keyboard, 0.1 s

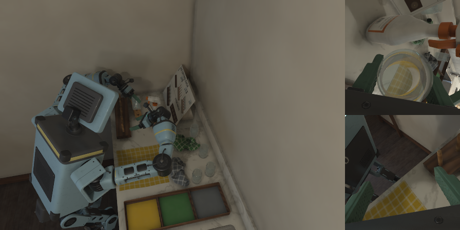R -219 1158 1065, -83 54 12, 25 17 95, 93. L -227 1193 1300, 68 65 -35, 39 -72 -58, 57. Base. Camera 1396, 1 71 70, 100 -1 0

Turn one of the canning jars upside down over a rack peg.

R> a1 f1 w4 k1 e3 j2 L> a2 s5 k3 q3 j1 x5
